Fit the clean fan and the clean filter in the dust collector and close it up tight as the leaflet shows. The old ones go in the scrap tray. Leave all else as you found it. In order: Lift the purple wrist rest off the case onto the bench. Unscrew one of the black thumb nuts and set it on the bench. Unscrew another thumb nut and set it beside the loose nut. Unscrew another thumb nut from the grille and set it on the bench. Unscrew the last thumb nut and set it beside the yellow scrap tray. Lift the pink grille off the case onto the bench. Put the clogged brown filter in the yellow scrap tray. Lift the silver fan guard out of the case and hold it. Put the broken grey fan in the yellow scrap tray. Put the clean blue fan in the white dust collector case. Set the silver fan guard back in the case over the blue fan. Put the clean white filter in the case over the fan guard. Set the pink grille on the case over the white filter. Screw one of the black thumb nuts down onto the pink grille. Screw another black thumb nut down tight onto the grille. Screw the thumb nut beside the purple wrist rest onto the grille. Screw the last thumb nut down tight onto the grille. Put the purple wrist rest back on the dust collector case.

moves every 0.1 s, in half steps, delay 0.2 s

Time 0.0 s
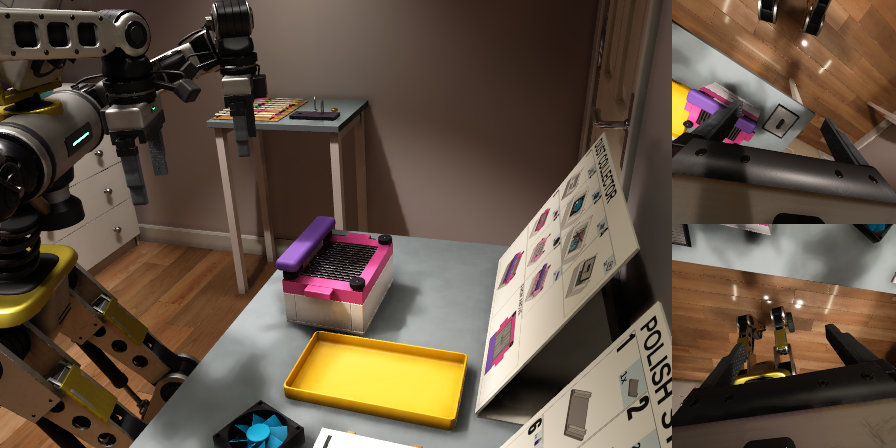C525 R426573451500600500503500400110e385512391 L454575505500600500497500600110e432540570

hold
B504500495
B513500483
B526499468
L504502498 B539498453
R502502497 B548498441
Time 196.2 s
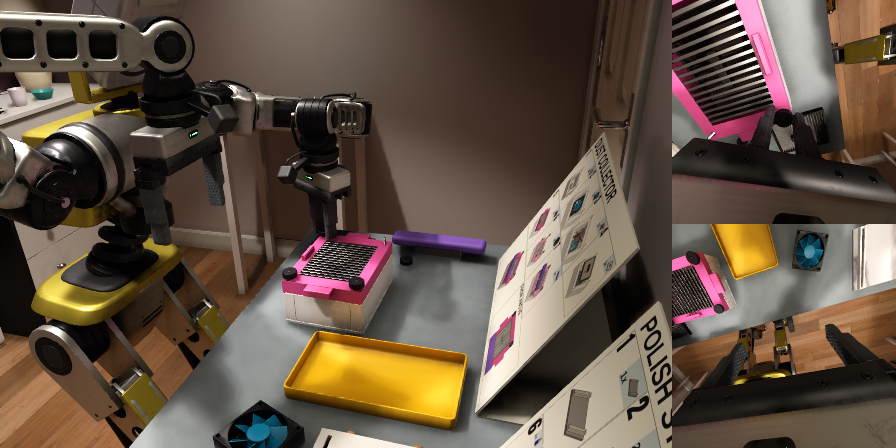C525 R448573418500600500463500407110e387511380 L487614488500600500437500578024e503578556

hold
L500500500500500500496
hold
hold
hold
L500500500500500500505
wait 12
L500500500500488500500
L500500500500458500500
L500500500500432500500
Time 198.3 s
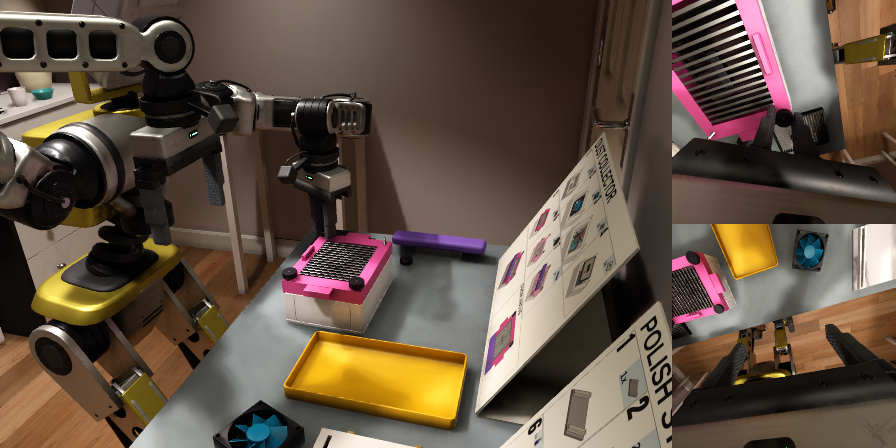C525 R448573418500600500463500407110e387511380 L487614488500600500437500577023e503578556

L500500500500422500500
L500500500500420500500
L500500500500420500500
L500500500498420499500
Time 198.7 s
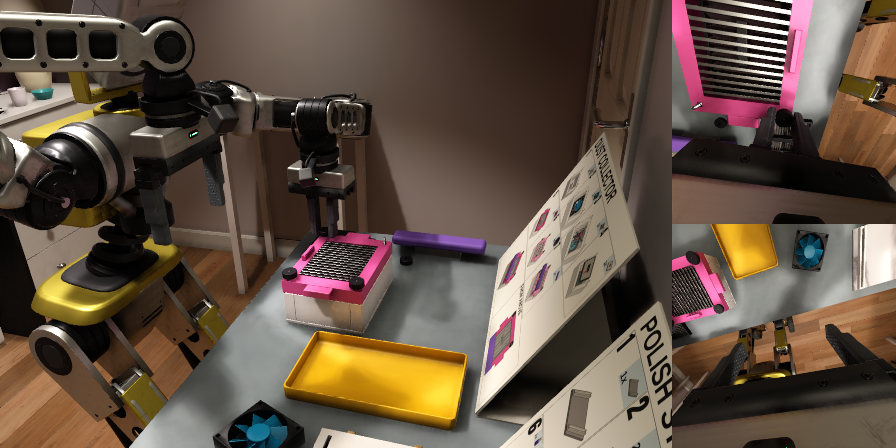C525 R448573418500600500463500407110e387511380 L487614488500600500407500538023e503579556

L500500500498422499500
L500500500500422500500
L500500500500420500500
L500500500500420500500
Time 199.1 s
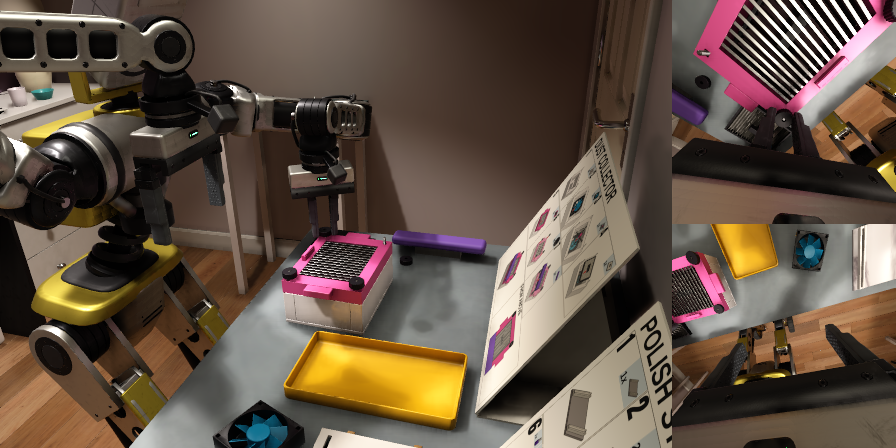C525 R448573418500600500463500407110e387511380 L488614488500600500402500479023e503579556

L500500500500420500500
L500500500500420500500
L500500500500422500500
L500500500500422500500
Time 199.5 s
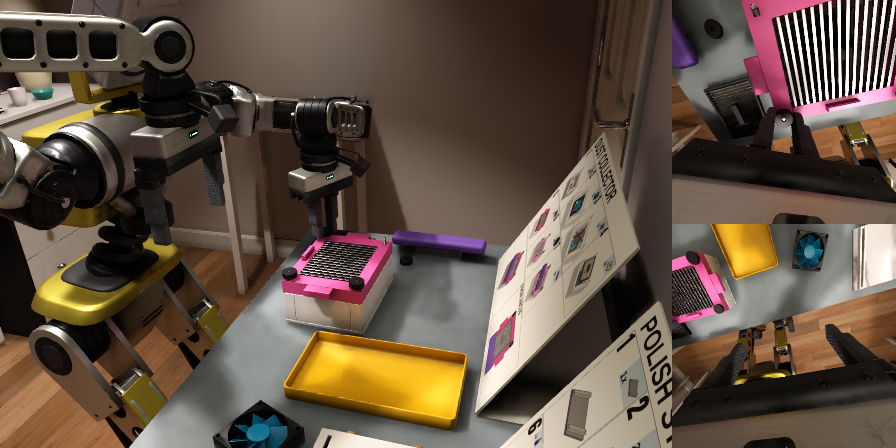C525 R448573418500600500463500407110e387511380 L488614488500600500432500427023e503580556

L500500500500420500500
L500500500500420500500
L500500500500422500500
L500500500500422500500
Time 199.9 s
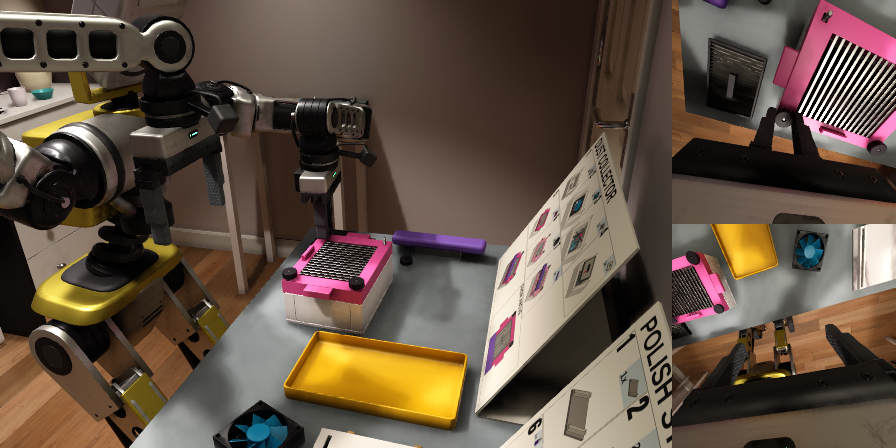C525 R448573418500600500463500407110e387511380 L488614488500600500484500401023e503581555

L500500500500420500500
L500500500500420500500
L500500500500434500500
L500500500500464500500
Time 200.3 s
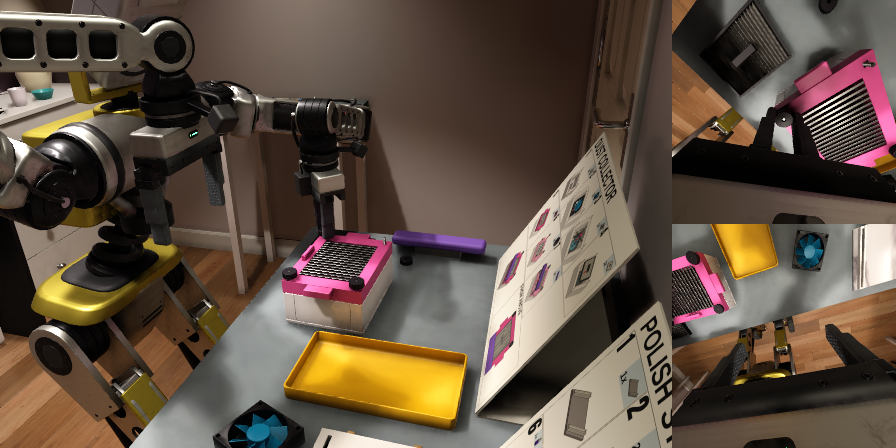C525 R448573418500600500463500407110e387511380 L488614488500600500543500410023e503581555

hold
hold
hold
hold
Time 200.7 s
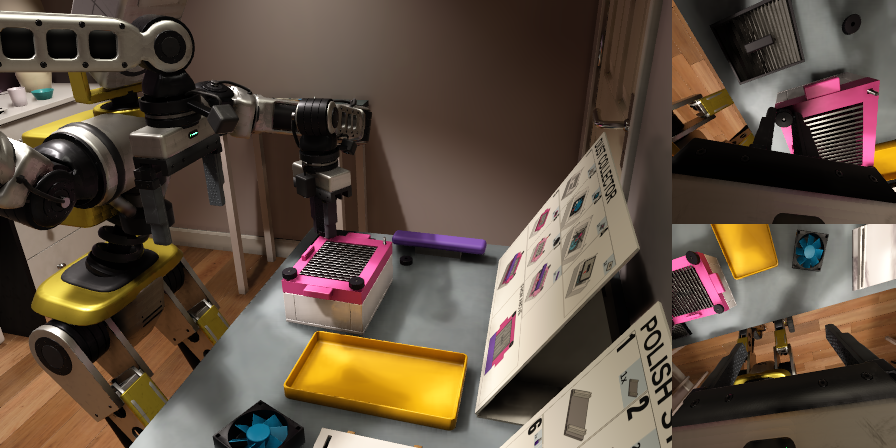C525 R448573418500600500463500407110e387511380 L488614488500600500562500422023e503582555

L500498500
Le502488501
L500500500e500500500
hold
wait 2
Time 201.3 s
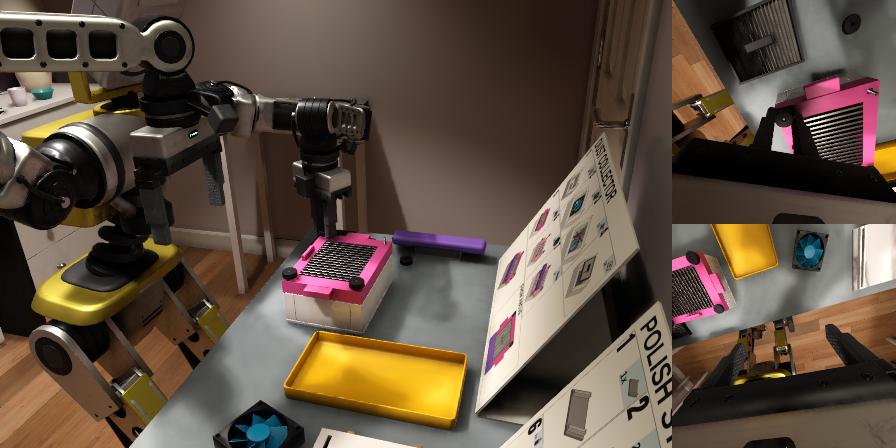C525 R448573418500600500463500407110e387511380 L488614488500600500562500422023e503581555

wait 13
L500500500500500500515
L500500500500500500514
hold
hold
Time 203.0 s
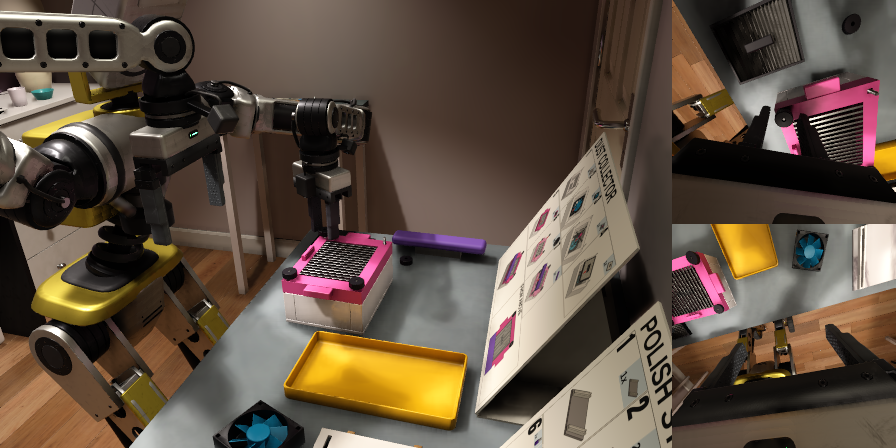C525 R448573418500600500463500407110e387511380 L488614488500600500562500422038e503582555

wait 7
L500500500500508500500
L500500500500530500500
L500500500500552500500
L500500500500560500500
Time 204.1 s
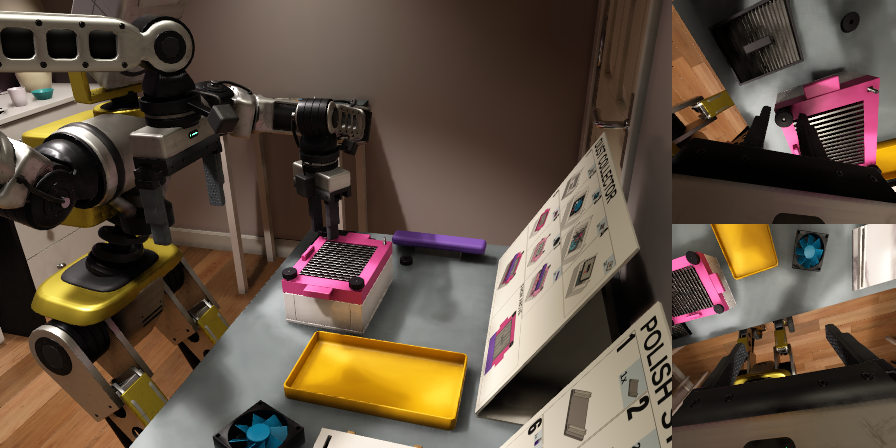C525 R448573418500600500463500407110e387511380 L488614488500600500558500419037e503582555

L500500500500562500500
L500500500500562500500
L500500500500562500500
L500500500500562500500
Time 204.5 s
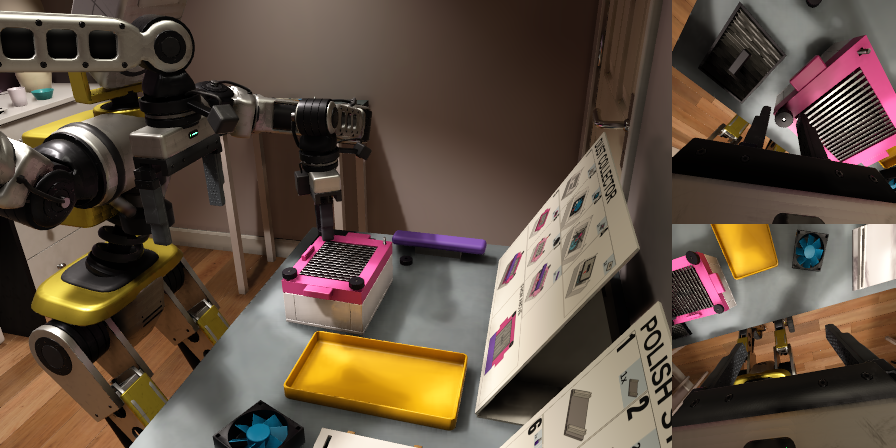C525 R448573418500600500463500407110e387511380 L488614488500600500517500401037e503581555

L500500500500560500500
L500500500500560500500
L500500500500562500500
L500500500500562500500
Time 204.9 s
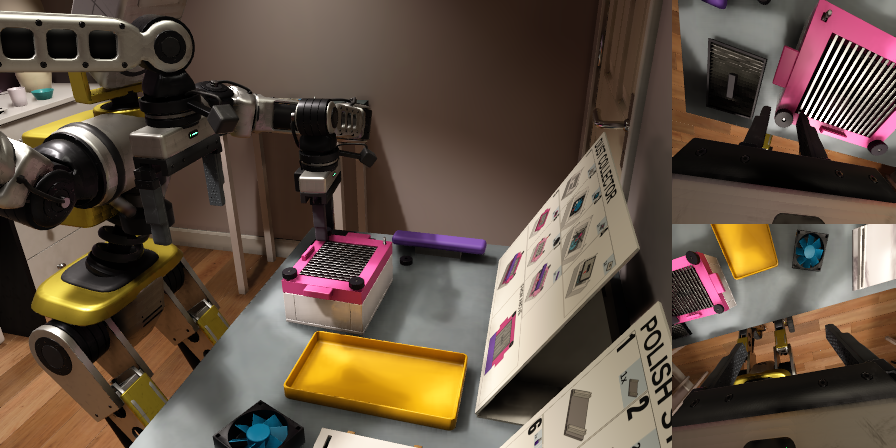C525 R448573418500600500463500407110e387511380 L488614488500600500471500404037e503581555

L500500500500560500500
L500500500500560500500
L500500500500562500500
L500500500500562500500
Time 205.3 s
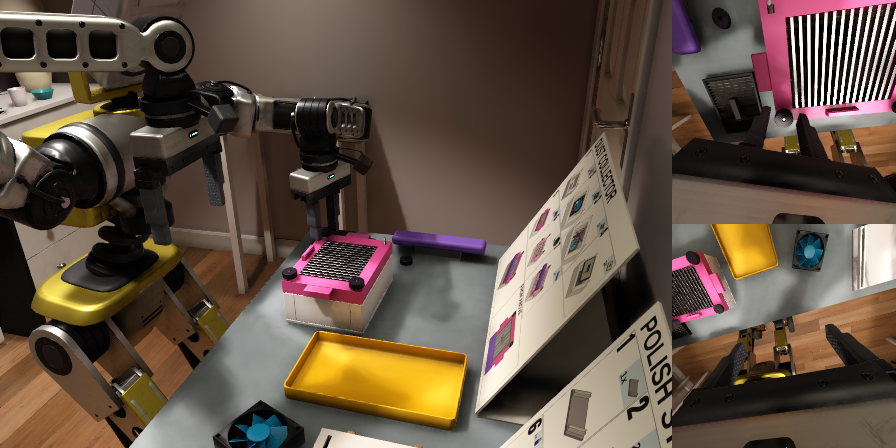C525 R448573418500600500463500407110e387511380 L488614488501600500431501428037e503580555

L500500500500562500500
L500500500500560500500
L500500500500560500500
L500500500500562500500
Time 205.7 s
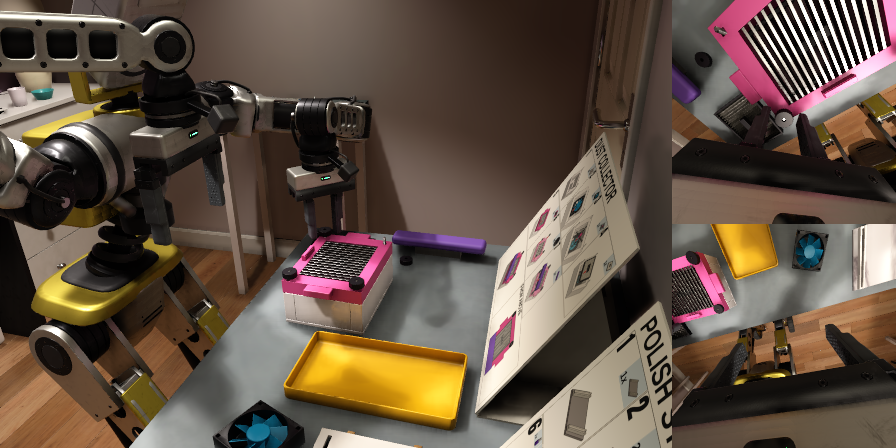C525 R448573418500600500463500407110e387511380 L488614488501600500408501461037e503580555

L500500500500562500500
L500500500500562500500
L500500500500560500500
L500500500500560500500
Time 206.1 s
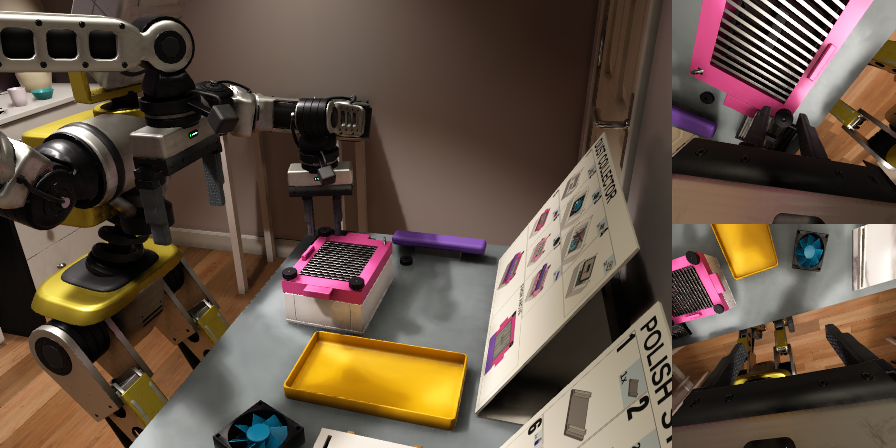C525 R448573418500600500463500407110e387511380 L487614488501600500401501513037e503580556

L500500500500562500500
L500500500500562500500
L500500500500560500500
L500500500500554500500
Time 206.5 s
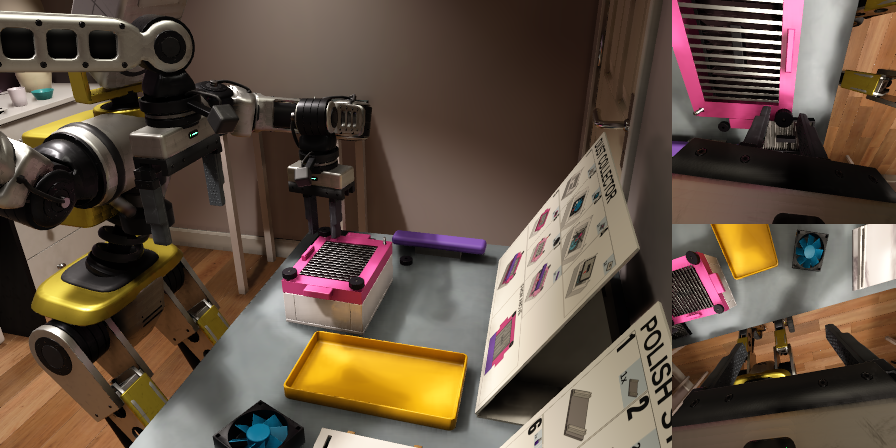C525 R448573418500600500463500407110e387511380 L487614488500600500417501556037e503580556

L502500501500530500500
hold
L500500500500500500500
hold
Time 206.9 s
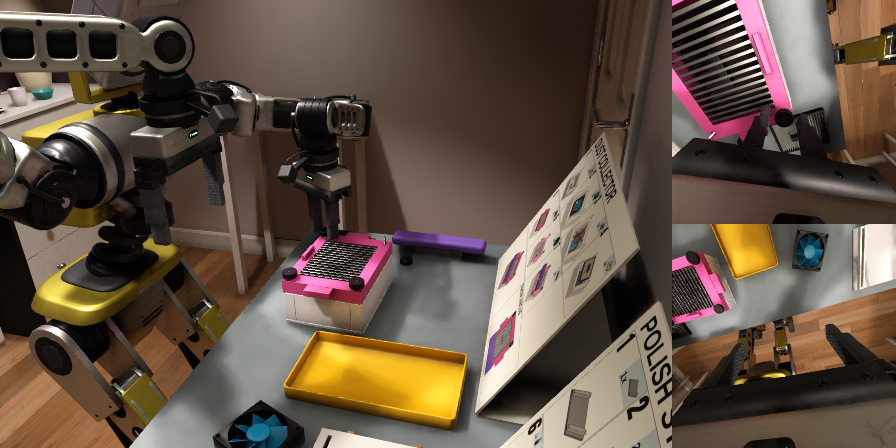C525 R448573418500600500463500407110e387511380 L488614488500600499438501578037e503579556

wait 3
L500500500500500500496
hold
L500500500500500500496
hold
L500500500500500500496
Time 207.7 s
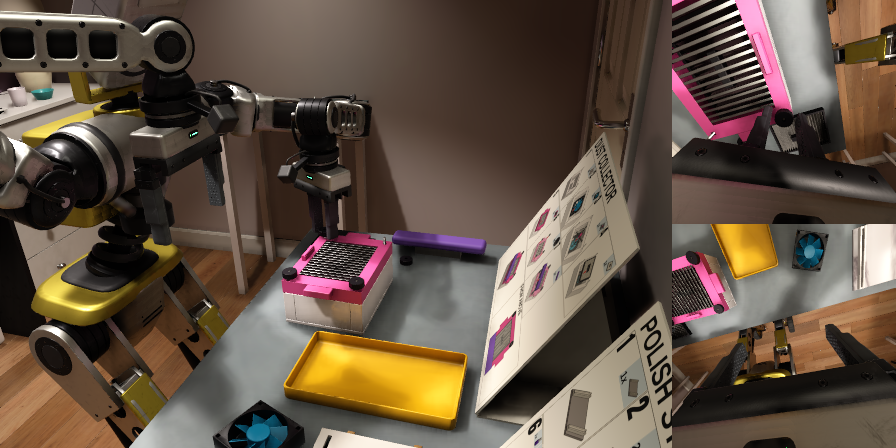C525 R448573418500600500463500407110e387511380 L488614488500600499438501578033e503579556

hold
L500500500500500500496
hold
L500500500500500500496
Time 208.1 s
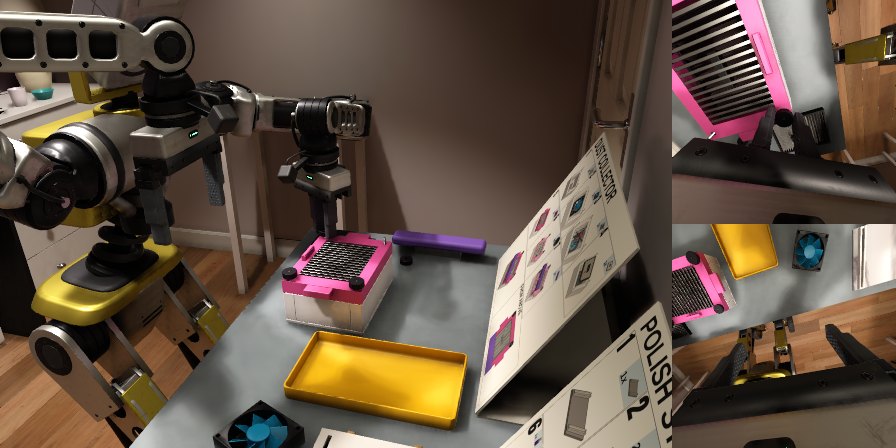C525 R448573418500600500463500407110e387511380 L488614488500600499438501578025e503579556

hold
L500500500500500500496
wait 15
L500500500500490500500
L500500500500460500500
L500500500500434500500
L500500500500424500500
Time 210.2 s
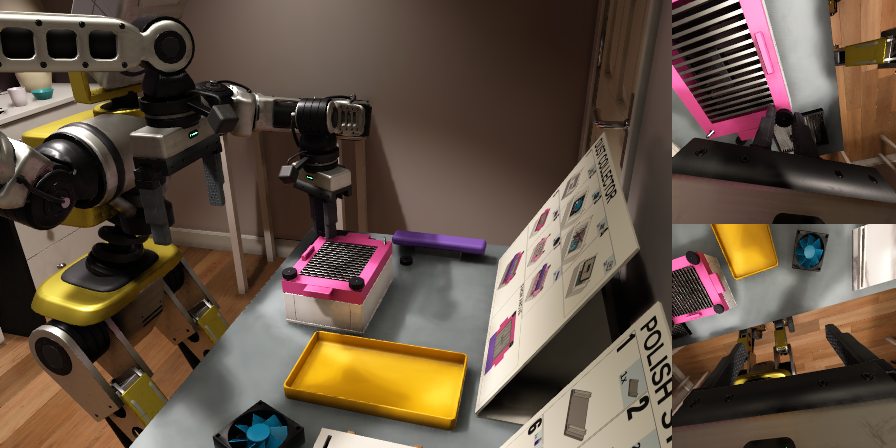C525 R448573418500600500463500407110e387511380 L488614488500600499432501574023e503579556

L500500500500422500500
L500500500500420500500
L500500500500420500500
L500500500500420500500
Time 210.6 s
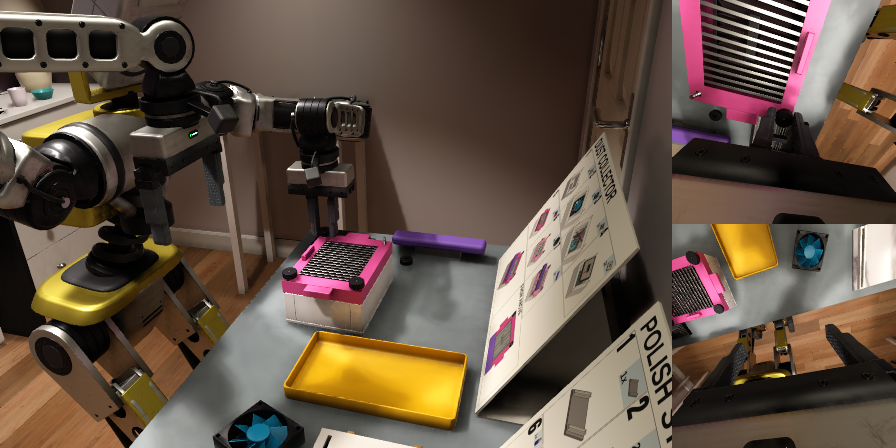C525 R448573418500600500463500407110e387511380 L487614488501600500403501525023e503580556

L500500500500420500500
L500500500500422500500
L500500500500422500500
L500500500498420499500
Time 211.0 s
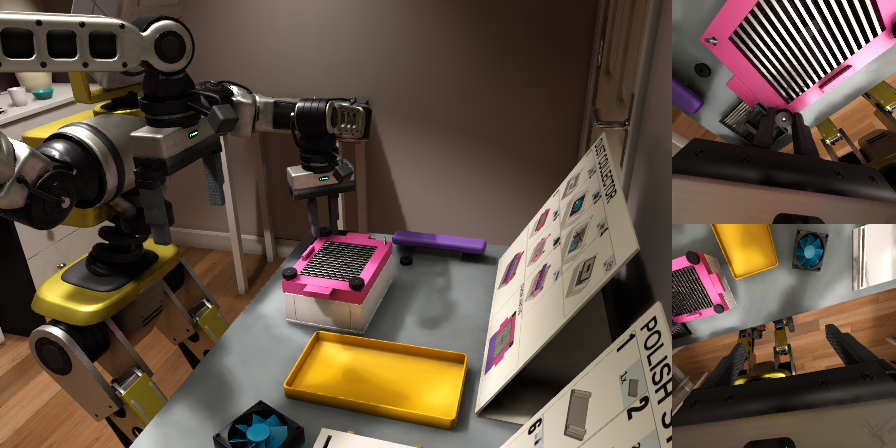C525 R448573418500600500463500407110e387511380 L487614488501600500406501466023e503581555

L500500500498420499500
L500500500500420500500
L500500500500422500500
L500500500500422500500
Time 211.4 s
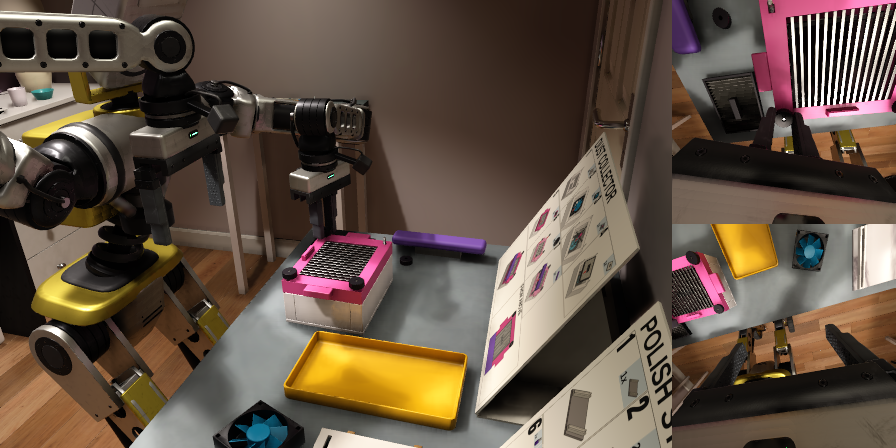C525 R448573418500600500463500407110e387511380 L487614488501600500441501419023e503581555

L500500500500420500500
L500500500500420500500
L500500500500420500500
L500500500500420500500
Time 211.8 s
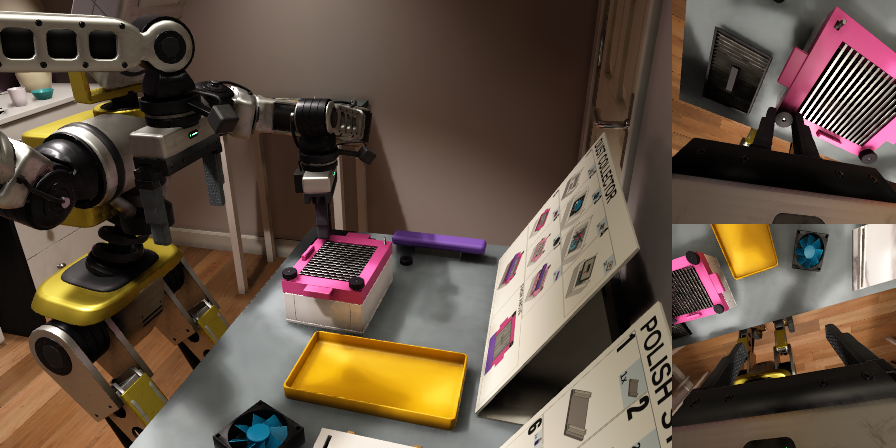C525 R448573418500600500463500407110e387511380 L487614488501600501497501400023e503582555

L500500500499422502500
L500500500500432500500
L500500500500460500500
hold
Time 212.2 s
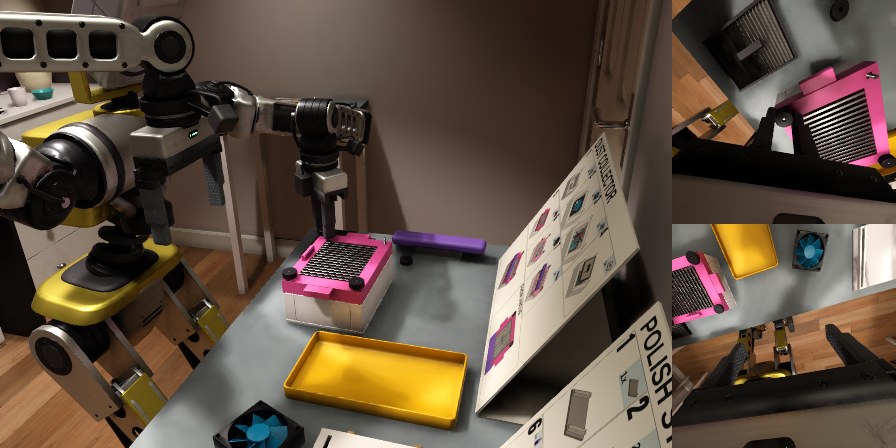C525 R448573418500600500463500407110e387511380 L488614488500600501553501415023e503583554

hold
hold
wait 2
L501500498e503488502
L501498498
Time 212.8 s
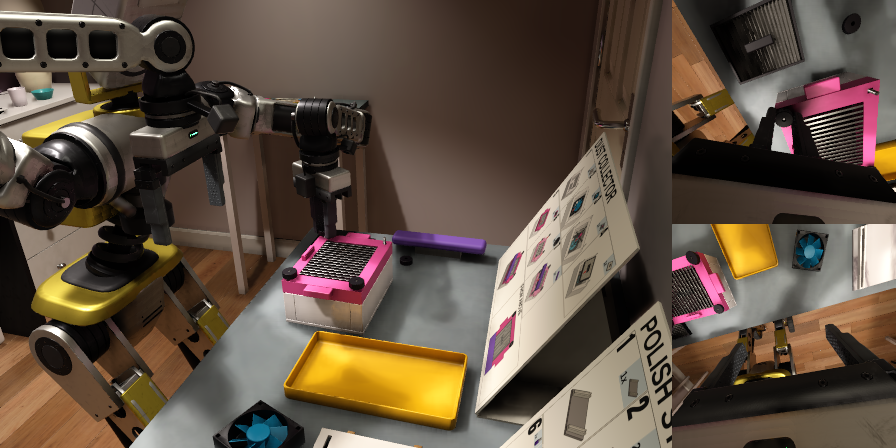C525 R448573418500600500463500407110e387511380 L488614488500600501562501422023e502583554

L500500500
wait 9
L501500498
hold
hold
hold
L500500500
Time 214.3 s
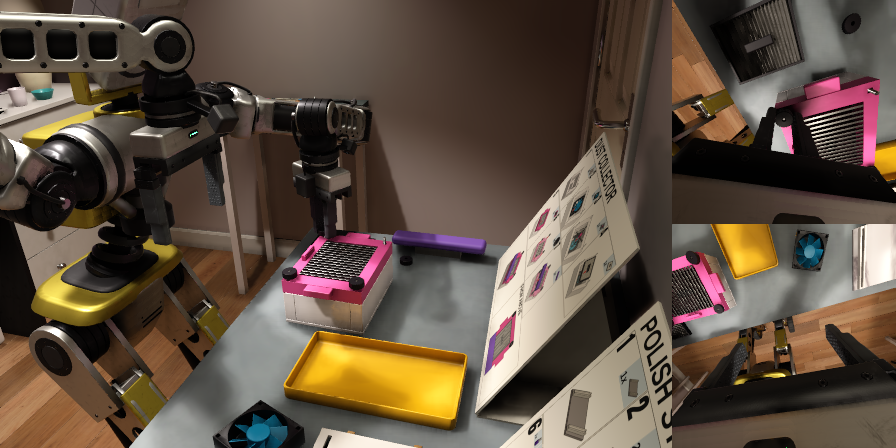C525 R448573418500600500463500407110e387512380 L488614488500600501562501422023e503582555

hold
hold
L500500500500500500514
hold
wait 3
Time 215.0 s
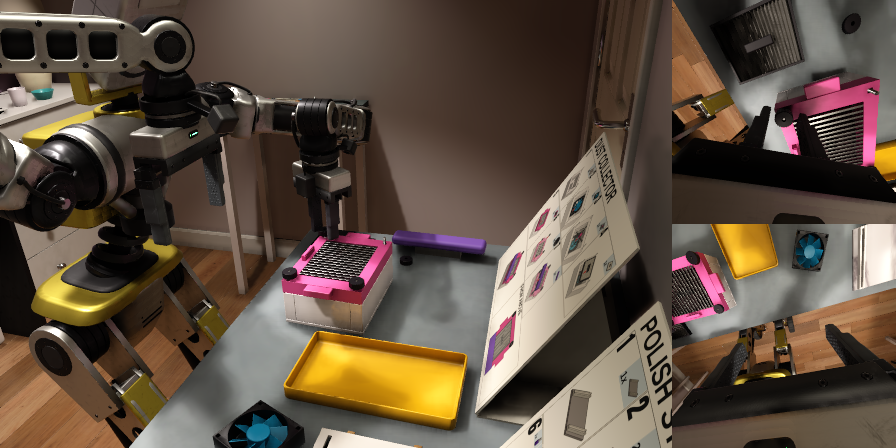C525 R448573418500600500463500407110e387512380 L488614488500600501562501422037e503582555

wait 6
L500500500500500500496
hold
L500500500500500500496
hold
L500500500500500500496
hold
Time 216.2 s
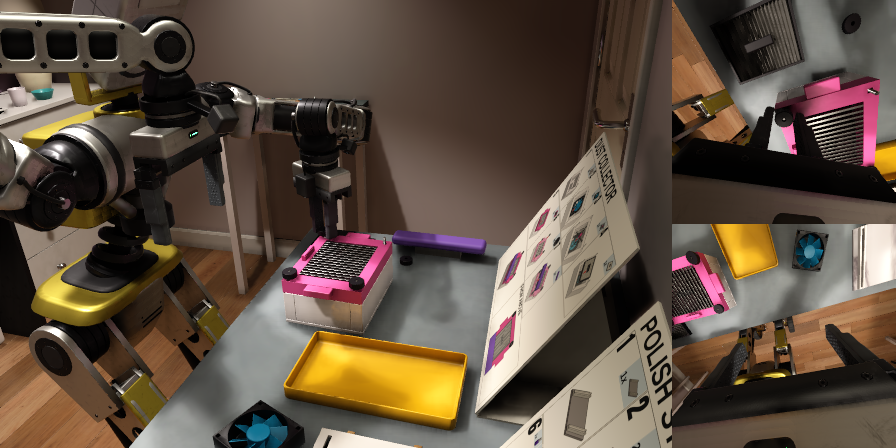C525 R448573418500600500463500407110e387512380 L488614488500600501562501422029e503582555

L500500500500500500496
hold
L500500500500500500496
hold
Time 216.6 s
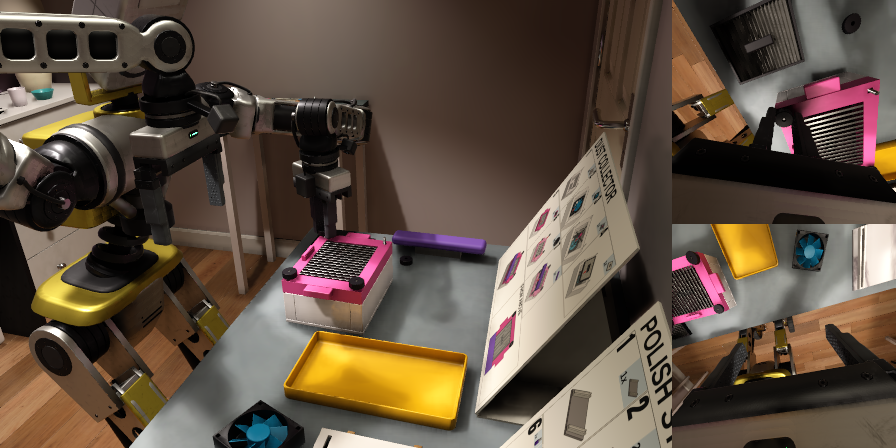C525 R448573418500600500463500407110e387512380 L488614488500600501562501422023e503582555

L500500500500500500496
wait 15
L500500500500500500514
hold
hold
hold
hold
hold
hold
hold
hold
hold
hold
L500500500500512500500
L500500500500536500500
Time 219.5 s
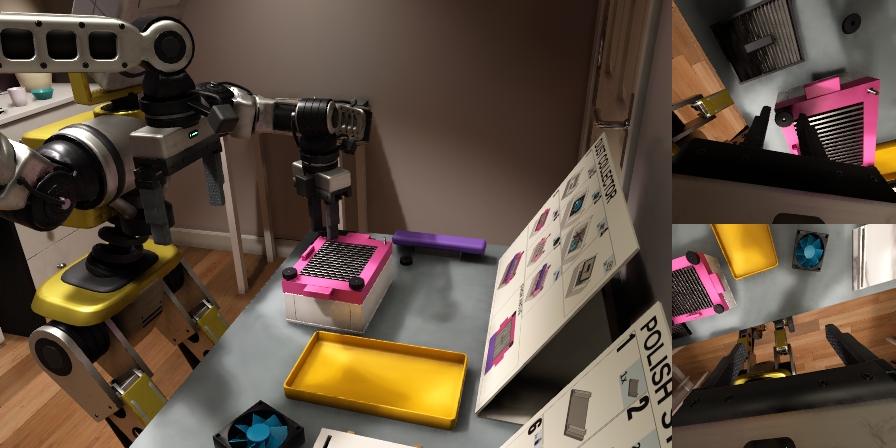C525 R448573418500600500463500407110e387512380 L488614488500600501562501422037e503582555

L500500500500554500500
L500500500500560500500
L500500500500562500500
L500500500500562500500
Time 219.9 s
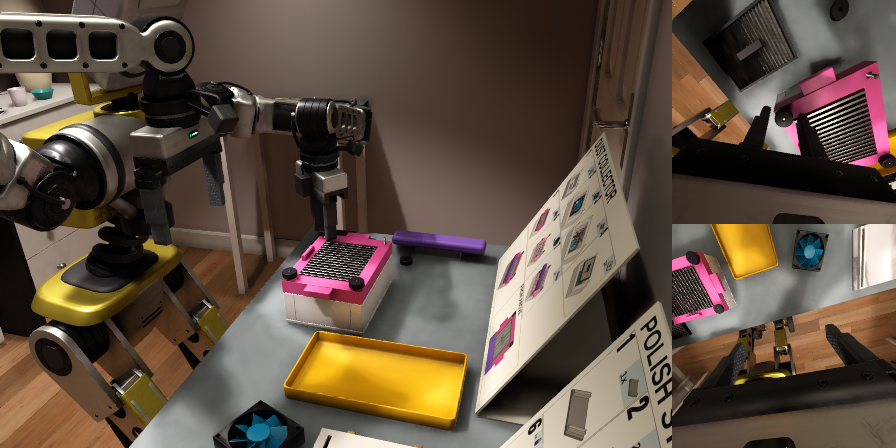C525 R448573418500600500463500407110e387512380 L488614488500600501542501409037e503582555

L500500500500562500500
L500500500500562500500
L500500500499560502500
L500500500501560503500
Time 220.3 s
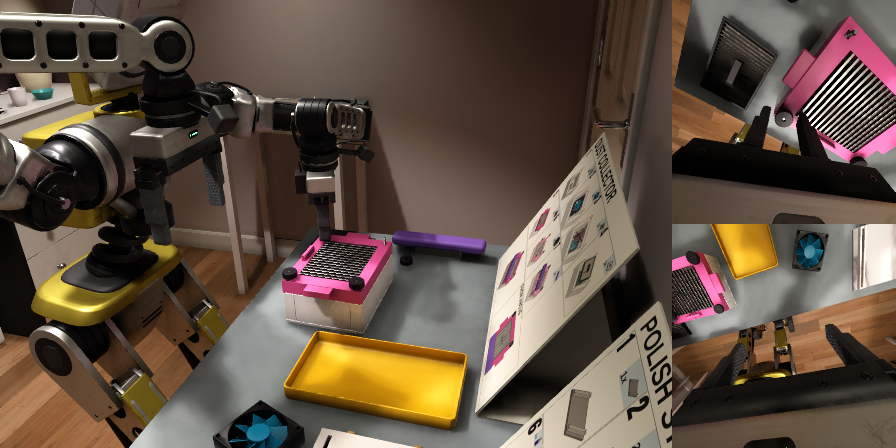C525 R448573418500600500463500407110e387512380 L487614488500600501496501400037e503581555

L500500500502562501500
L500500500500562500500
L500500500500560500500
L500500500500560500500
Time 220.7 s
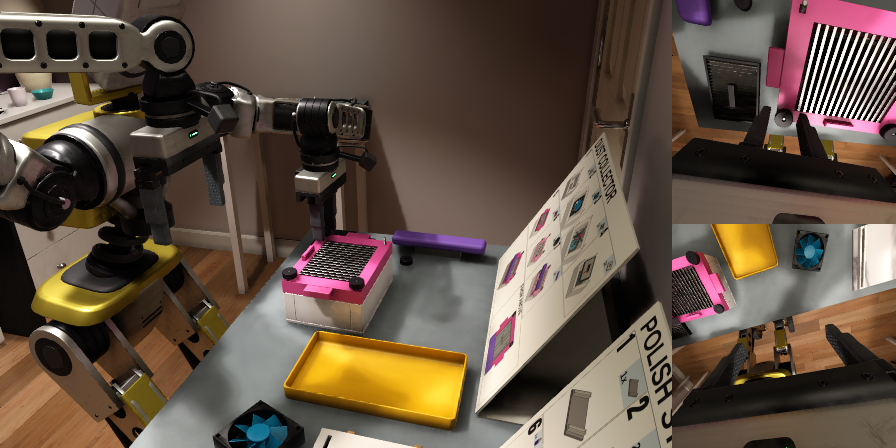C525 R448573418500600500463500407110e387512380 L487614488500600501457501409037e503581555

L500500500500562500500
L500500500500562500500
L500500500500562500500
L500500500500562500500
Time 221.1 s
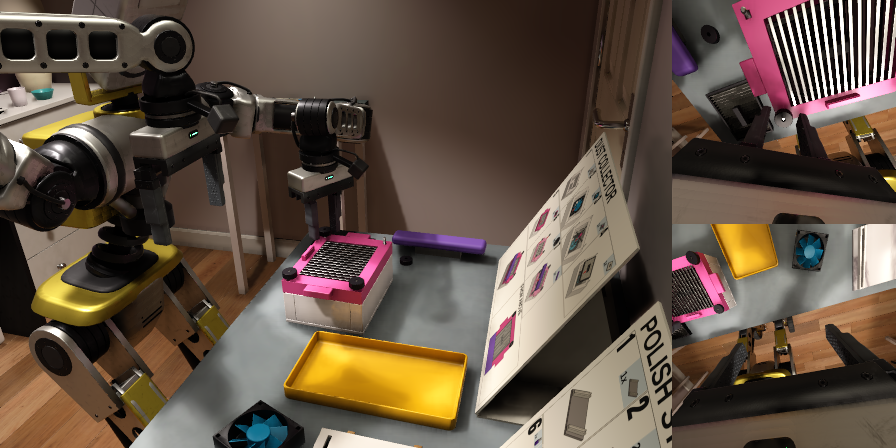C525 R448573418500600500463500407110e387512380 L487614488500600501418501443037e503581555

L500500500499560502500
L502500501499560502500
L502500501500562500500
L500500500500562500500
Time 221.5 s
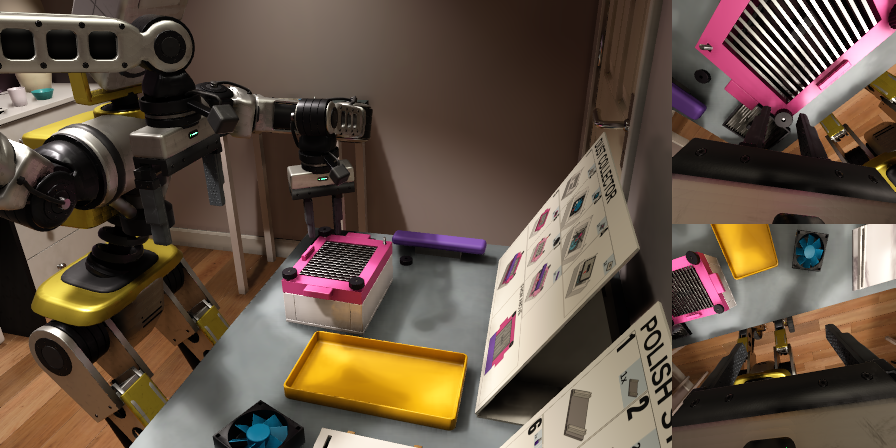C525 R448573418500600500463500407110e387512380 L487614488500600501402501480037e503580555

L500500500500560500500
L500500500500560500500
L500500500500562500500
L501500498500562500500
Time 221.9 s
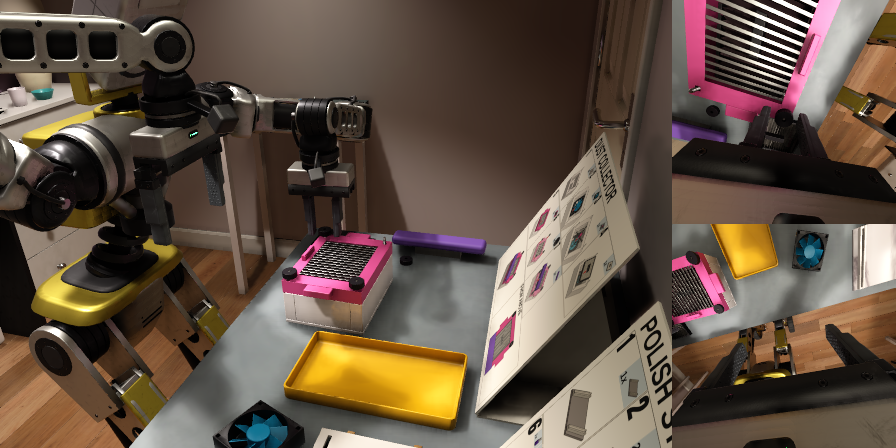C525 R448573418500600500463500407110e387512380 L488614488500600501405500532037e503580555

L501500498500562500500
L500500500499550502500
L499500502499524502500
L500500500500506500500
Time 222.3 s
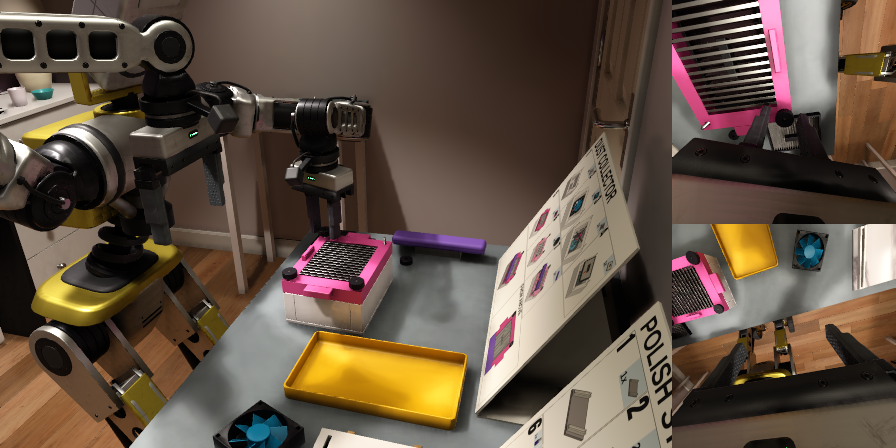C525 R448573418500600500463500407110e387512380 L488614488501600501430500571037e503580555

hold
L500500500
hold
hold
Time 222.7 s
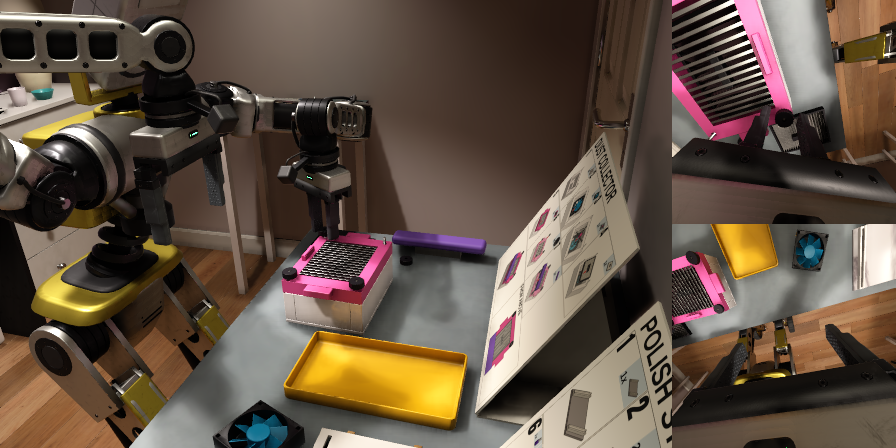C525 R448573418500600500463500407110e387512380 L488614488500600500438500579037e503580555

hold
L500500500500500500496
hold
L500500500500500500496
hold
L500500500500500500496
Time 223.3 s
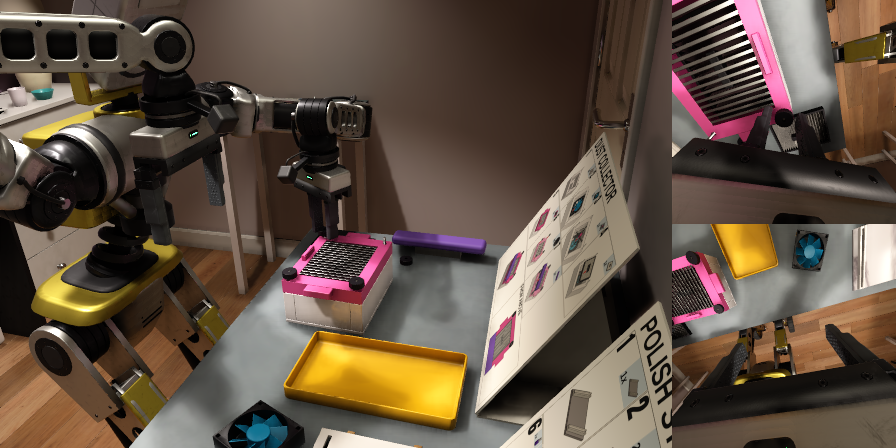C525 R448573418500600500463500407110e387512380 L488614488500600500438500579029e503580555

hold
L500500500500500500496
hold
L500500500500500500496
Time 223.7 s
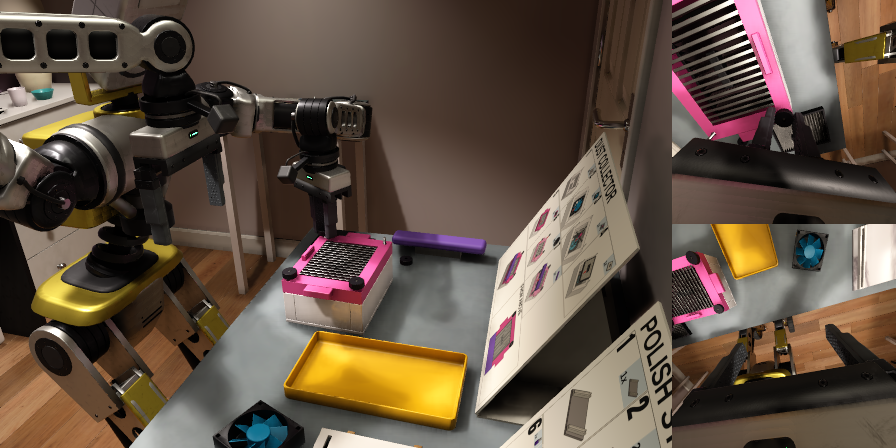C525 R448573418500600500463500407110e387512380 L488614488500600500438500579023e503580555

hold
L500500500500500500496
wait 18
L500500500500494500500
L500500500500482500500
L500500500500472500500
L500500500500468500500
L500500500500470500500
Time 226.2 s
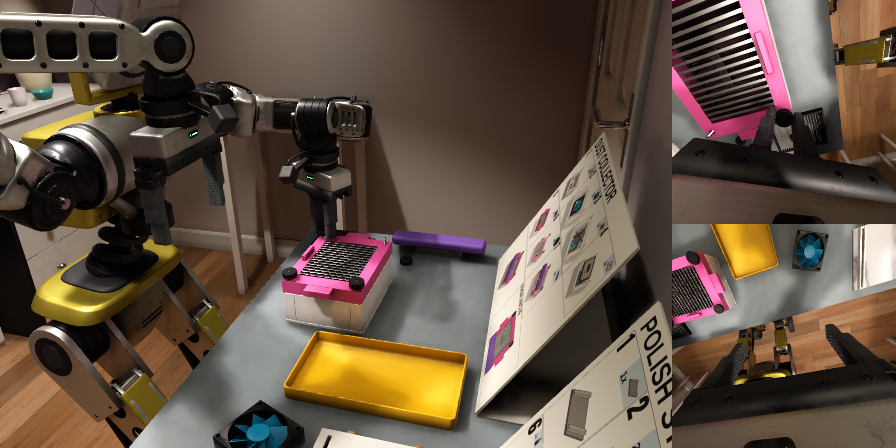C525 R448573418500600500463500407110e387512380 L488614488500600500434500575023e503580555

L500500500500470500500
L500500500500470500500
L500500500500470500500
L500500500500468500500
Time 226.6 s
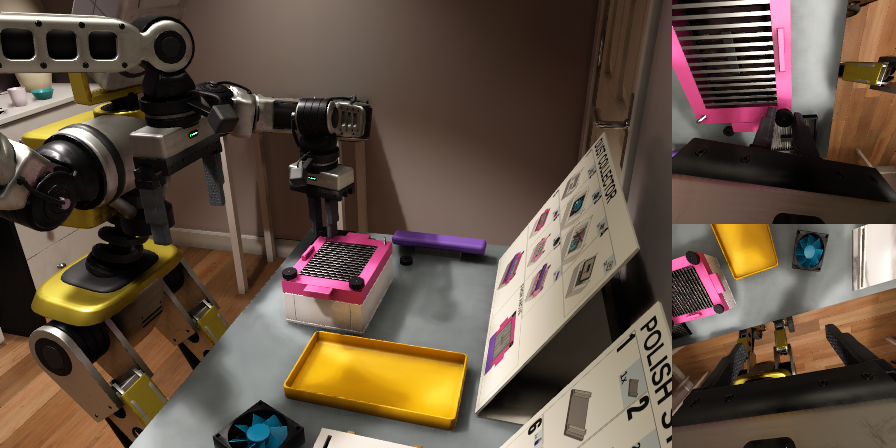C525 R448573418500600500463500407110e387512380 L488614488500600500418500557023e503580555

L500500500500468500500
L500500500500470500500
L500500500500470500500
L500500500500470500500
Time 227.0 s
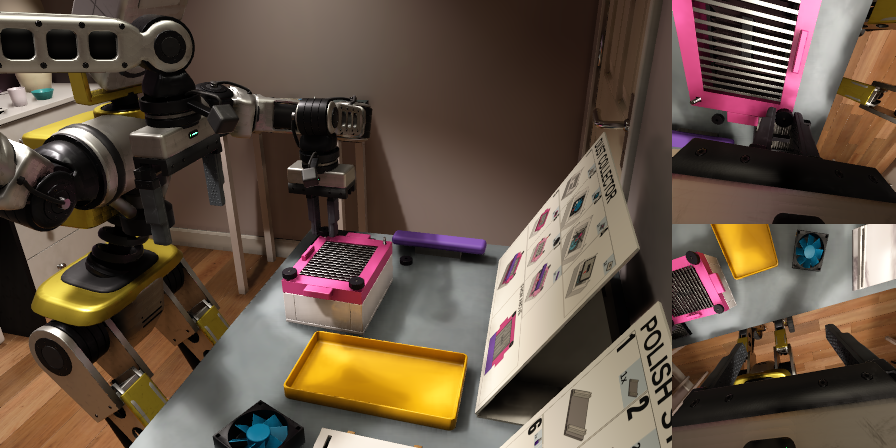C525 R448573418500600500463500407110e387512380 L488614488500600500407500536023e503580555

L498500499500470500500
L498500499500470500500
L500500500500470500500
L500500500500470500500
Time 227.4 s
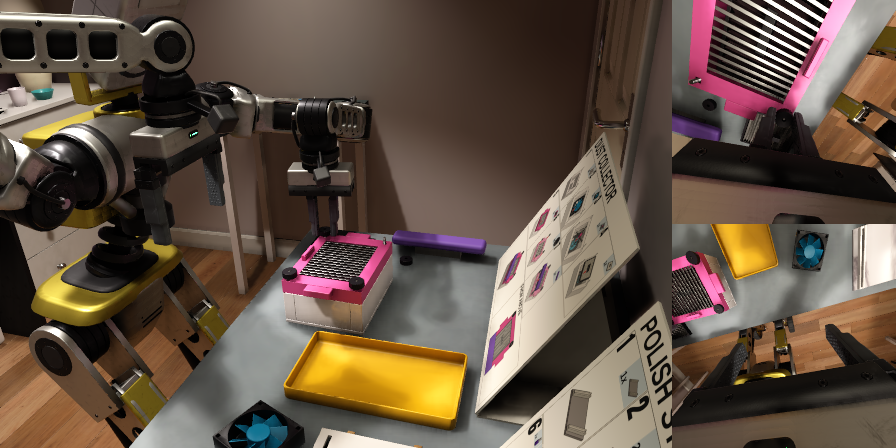C525 R448573418500600500463500407110e387512380 L487614488500600500401500514023e503580555

L500500500500470500500
L500500500501476498500
L500500500501488498500
hold
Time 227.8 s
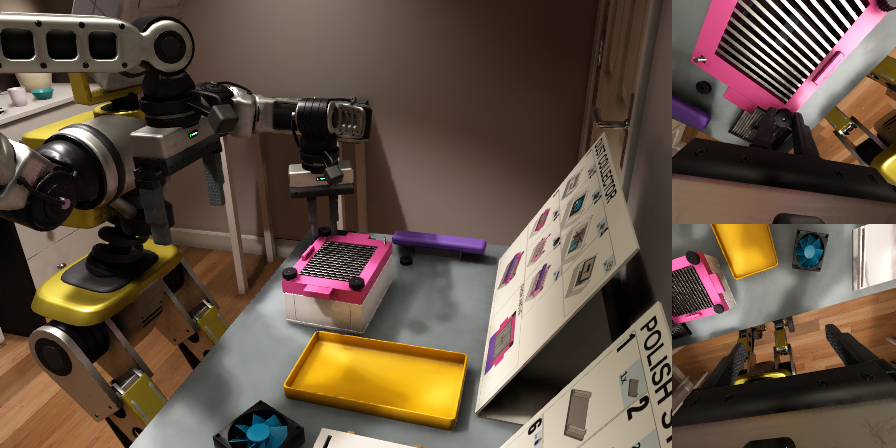C525 R448573418500600500463500407110e387512380 L487614488500600500400500494023e503581555

hold
L500500500499486502500
L500500500500458500500
L500500500500434500500
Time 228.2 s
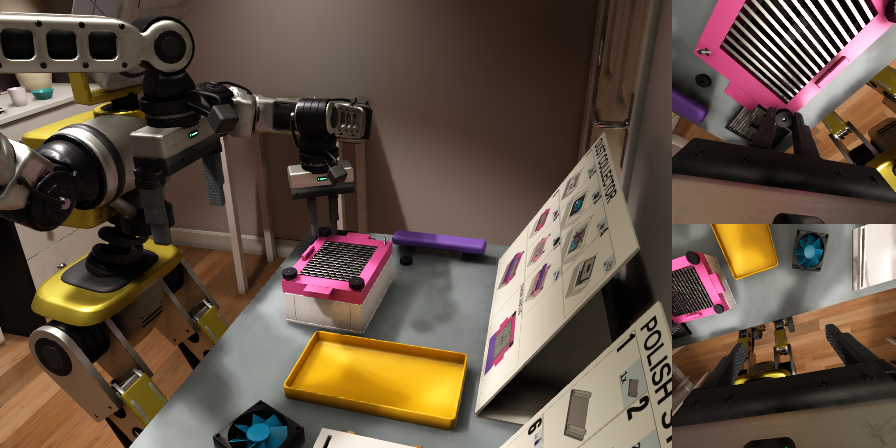C525 R448573418500600500463500407110e387512380 L487614488501600501401501485023e503581555

L500500500500428500500
L500500500500426500500
L500500500500426500500
L498500499500426500500
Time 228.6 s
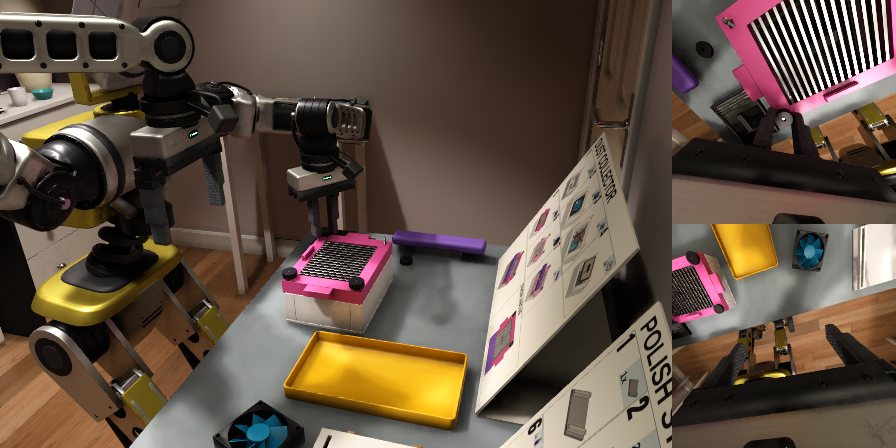C525 R448573418500600500463500407110e387512380 L487614488500600501416500446023e503581555

L500500500501426498500
L500500500501426498500
L500500500500426500500
L500500500500428500500
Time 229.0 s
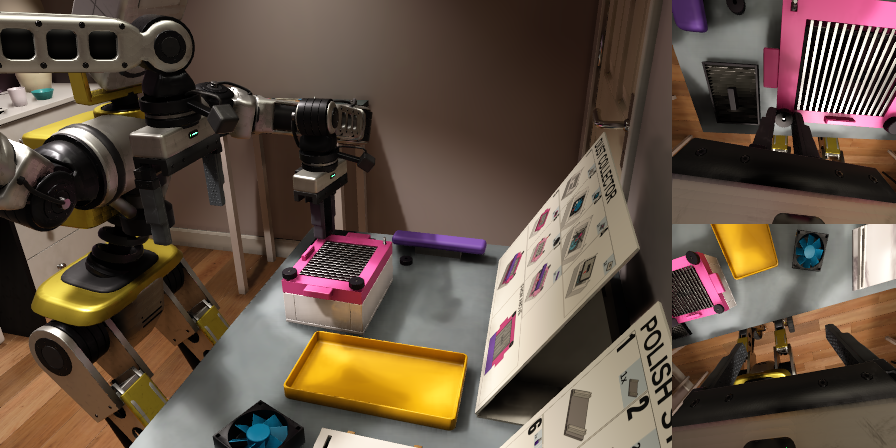C525 R448573418500600500463500407110e387512380 L487614488500600501457501410023e503582554

L500500500500426500500
L500500500500426500500
L500500500501426498500
L500500500501426498500
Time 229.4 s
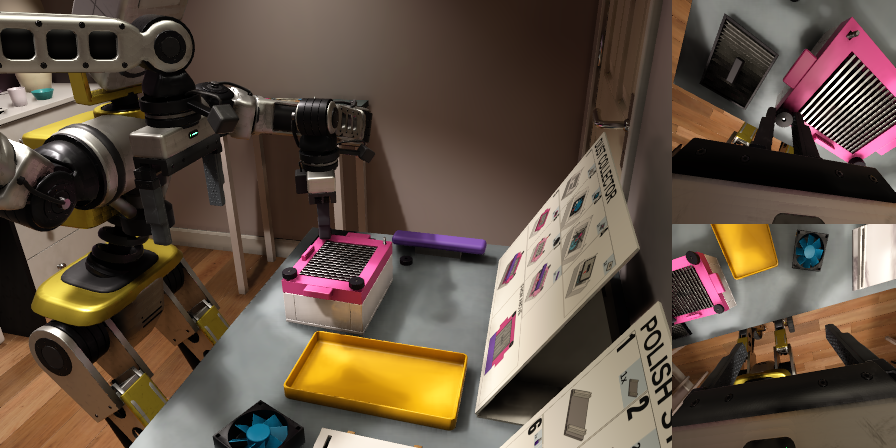C525 R448573418500600500463500407110e387512380 L487614488500600501512501401023e503582554

L498500499500440500500
L500500500500470500500
hold
hold
